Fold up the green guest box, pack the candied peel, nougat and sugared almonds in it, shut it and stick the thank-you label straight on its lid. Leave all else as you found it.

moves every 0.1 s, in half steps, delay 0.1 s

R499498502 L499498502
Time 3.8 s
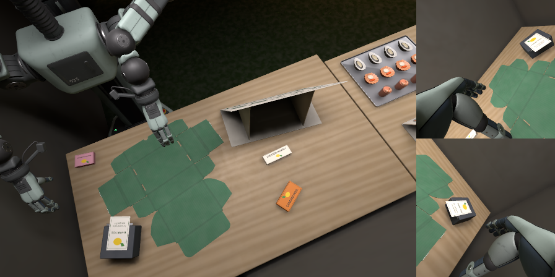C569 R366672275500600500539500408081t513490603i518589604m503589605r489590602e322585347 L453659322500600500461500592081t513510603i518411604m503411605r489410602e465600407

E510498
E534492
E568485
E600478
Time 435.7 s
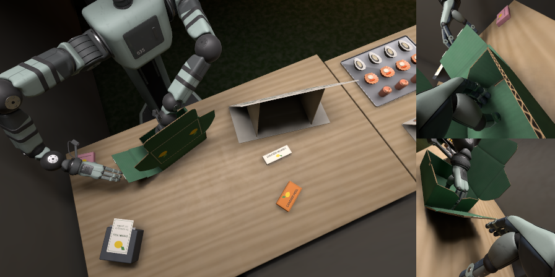C569 R389714302529596507592475469081t512489603i518589604m503590605r489590602e354618332 L433730330500600501561499579029t512481604i518437606m504440606r489441602e492647393

L548488527497510500500i500504499m500502499
L552492526497510500500
L551496524499510498500
L548494524499510498500m500501500
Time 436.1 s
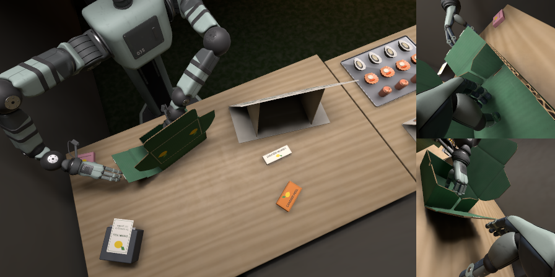C569 R389714302529596507592475469081t512489603i518589604m503590605r489590602e355618333 L441728334501600499565500576028t512480604i518440606m504440606r489441602e500644397

L547498522499514498500
L547504522499516498500e531504522
L539512518499514498500
L524516512500510500500
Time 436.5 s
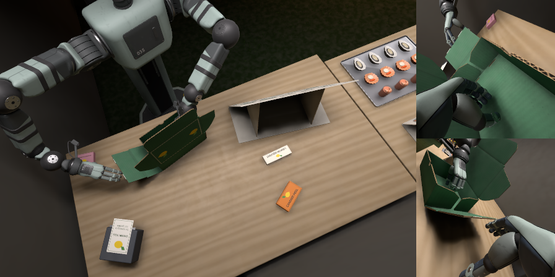C569 R389714302529596507592475469081t512489603i518589604m503590605r489590602e354618332 L453728339503600498573499568027t512480604i518441605m504441605r489441602e508642402

L512512506
hold
hold
hold
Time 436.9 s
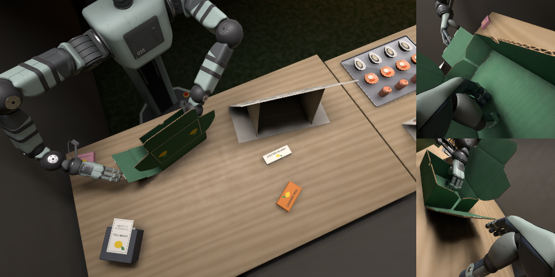C569 R389714302529596507592475469081t512489603i518589604m503590605r489590602e354618333 L456730340503600498576499565027t512480604i518441605m504441605r489441602e510643403

hold
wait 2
L500504503
L500510503
L502514503
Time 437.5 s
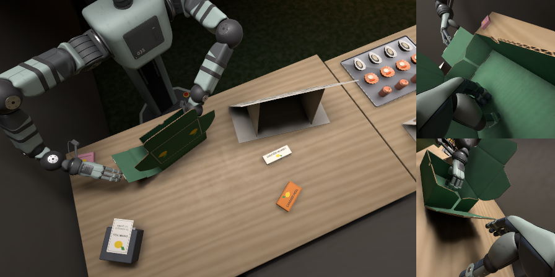C569 R389714302529596507592475469081t512489603i518589604m503590605r489590602e354618333 L456731340502600498576499565026t512480604i518441605m504441605r489441602e510644403

L502516503
L502518503
Li499499501
hold
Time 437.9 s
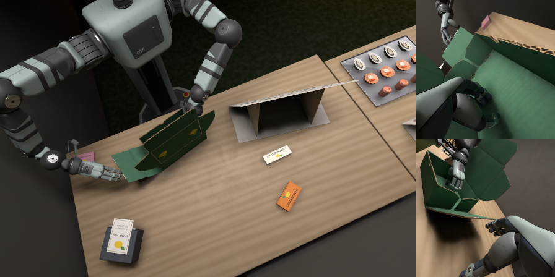C569 R389714302529596507592475469081t512489603i518589604m503590605r489590602e354618332 L456731340502600498576500565026t512481604i518442605m504442605r489441602e509644403

Lm499499500
L505516504503500500500
L505516504504500502500t501498500i500497501m500499500
L505516504505500504500t501497500
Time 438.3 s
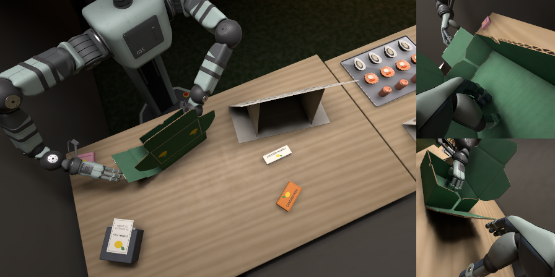C569 R389714302529596507592475469081t512489603i518589604m503590605r489590602e354618332 L456731340501600499576500565027t512482604i517443605m503441605r489441602e509644403

L505516504508500504500i500496501
L505516504508498504500
L505516504506498505500
L504516505506500505500
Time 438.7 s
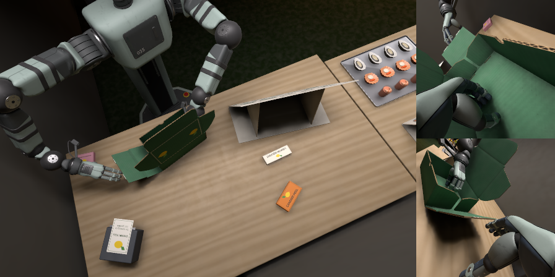C569 R389714302529596507592475469081t512489603i518589604m503590605r489590602e354618332 L456731339498600503576500565027t512481604i518442605m504441605r489441602e509645403

L504516505507500502500t501497501i500496501m500501501
L504518505506500501500
Li500497500
L502518506t500497500
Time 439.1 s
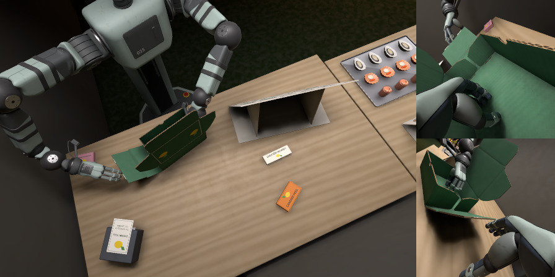C569 R389714302529596507592475469081t512489603i518589604m503590605r489590602e354618332 L456731339495600506576500565028t513481605i518440606m504441605r489441602e509645403

hold
Lt500496499i500502500m499500501
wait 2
Lt501495499
hold
Lt501494498i500501499
hold
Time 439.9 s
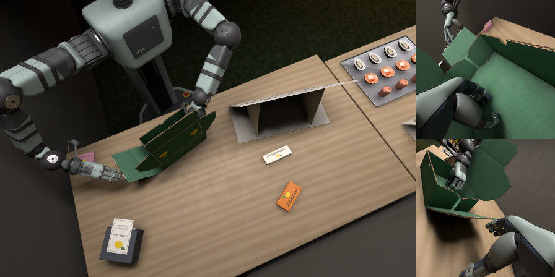C569 R389714302529596507592475469081t512489603i518589604m503590605r489590602e354618332 L456731339495600506576500565028t512482605i518440606m503442605r489441602e509645402

hold
L506516508503498500500m500498502
L506516508
L506518508t500501501m500497503
